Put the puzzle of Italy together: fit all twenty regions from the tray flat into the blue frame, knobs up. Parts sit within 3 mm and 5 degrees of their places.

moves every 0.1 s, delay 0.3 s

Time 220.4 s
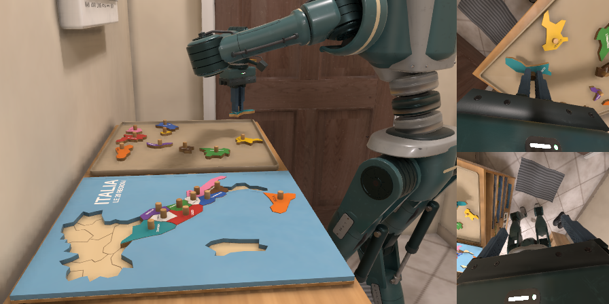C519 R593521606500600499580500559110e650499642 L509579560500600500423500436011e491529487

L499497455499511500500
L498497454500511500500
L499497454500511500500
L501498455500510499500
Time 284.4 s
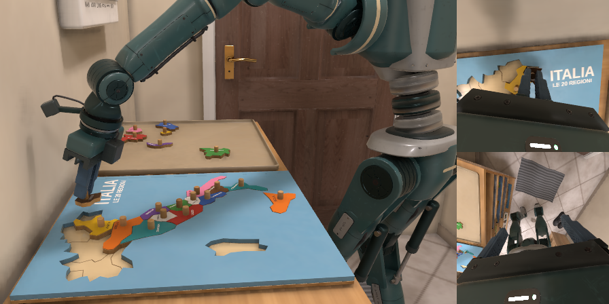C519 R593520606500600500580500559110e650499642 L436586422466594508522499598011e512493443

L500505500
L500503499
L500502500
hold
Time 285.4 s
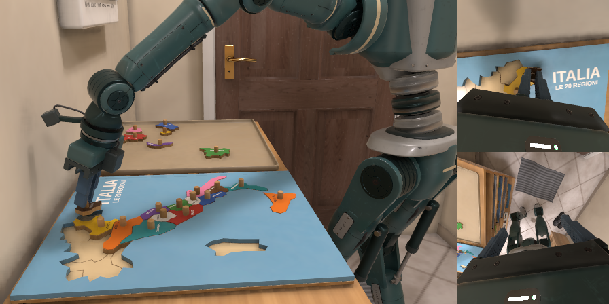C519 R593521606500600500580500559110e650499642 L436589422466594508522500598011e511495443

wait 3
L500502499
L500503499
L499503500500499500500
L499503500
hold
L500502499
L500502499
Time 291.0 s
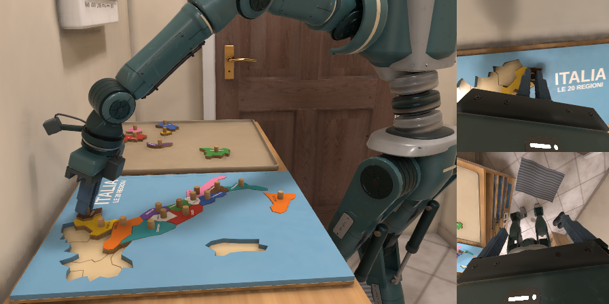C519 R593521606500600500580500559110e650499642 L436593422466594508521500598011e510497444

L500502500
L500502500
hold
L500501500
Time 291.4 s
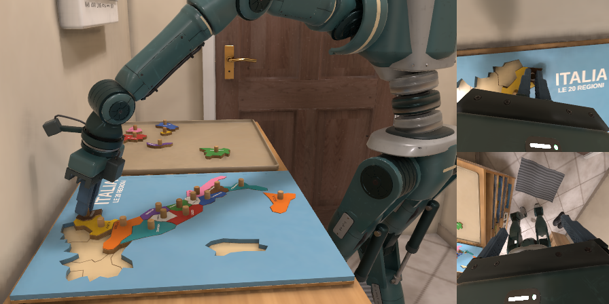C519 R593521606500600500580500559110e650499642 L436594421466594508521500598011e509498444

L500501500
hold
L500502500
L500500500
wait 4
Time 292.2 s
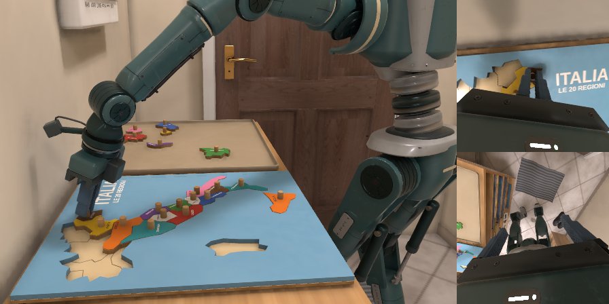C519 R593521606500600500580500559110e650499642 L436594421466594508521500598011e509498444

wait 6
L500500500500500500515
L500500500500500500508
hold
hold
hold
hold
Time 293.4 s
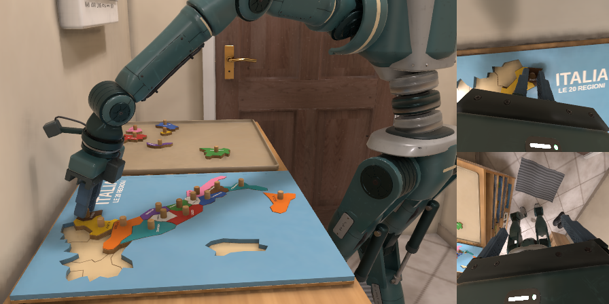C519 R593521606500600500580500559110e650499642 L436594421466594508521500598019e509498444

hold
L500499500
L500496500
L500492500
L500489500500500500504
L500488500
L499487500500500500505
L500489500
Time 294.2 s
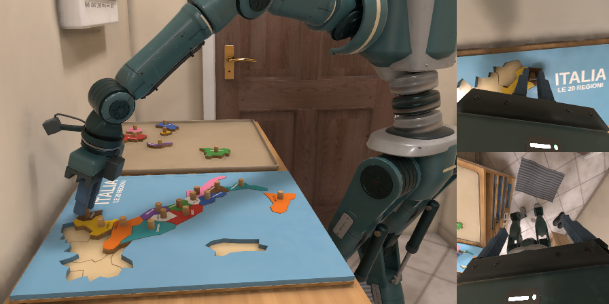C519 R593521606500600500580500559110e650499642 L436592421466594507521500598019e510496444

L500492500
L500495500
hold
hold
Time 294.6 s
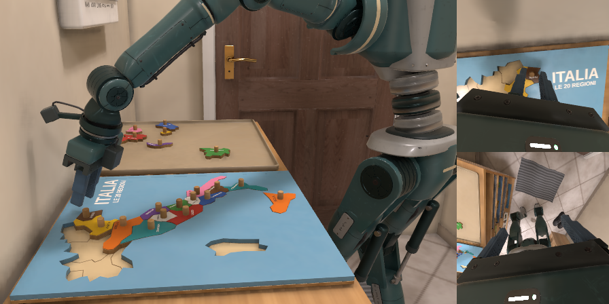C519 R593521606500600500580500559110e650499642 L436587421466594507521500598027e511493443

L500500500
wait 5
L506495503
L512489508
L520486516
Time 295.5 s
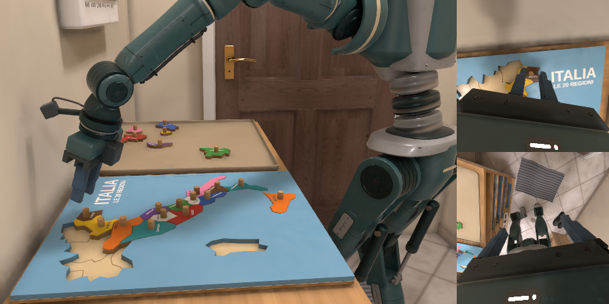C519 R593521606500600500580500559110e650499642 L436586421466594507521500598027e511492443

L524487524500501500500
L521490525500506500500
L515493521500512499500
L510497517500516499500
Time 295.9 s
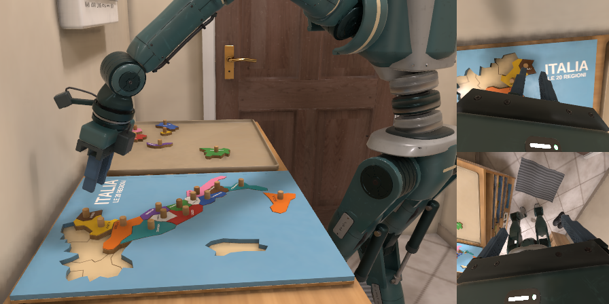C519 R593521606500600500580500559110e650499642 L443581428466594507521500598027e516481443

L508498515500518499500
L508499515500519499500
L508499515500518499500e508503492
L508499515500518499500e508504492
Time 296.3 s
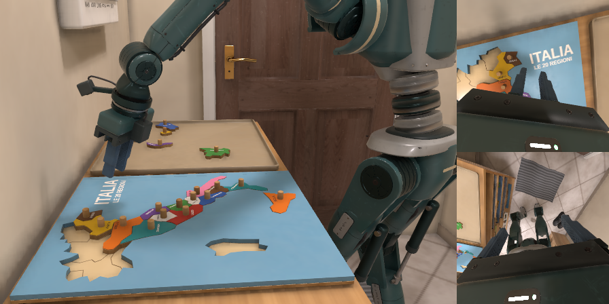C519 R593521606500600500580500559110e650499642 L448579436469594514541501591027e520477442

L508499515500518500500e505503495
L507499516500518500500
L505499517500518499500
L505500517500518499500
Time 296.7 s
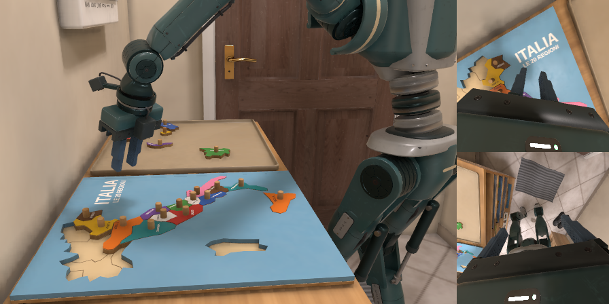C519 R593521606500600500580500559110e650499642 L452579442474594521564500577027e523478439

L506500516500518500500
L506500516500518500500
L505499516500518500500
L505500516500519499500
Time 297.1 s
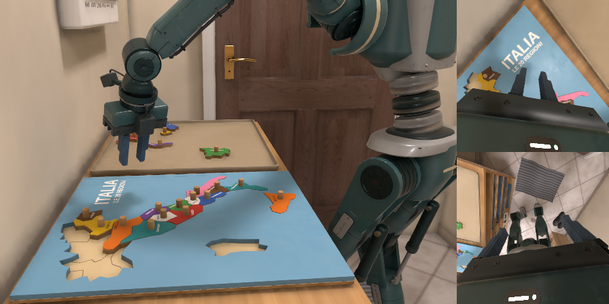C519 R593520606500600500580500559110e650499642 L454579449481595527582500557027e523479439

L505500515499518499500
L505500515499518500500
L505500516500518500500
L505500516500518500500
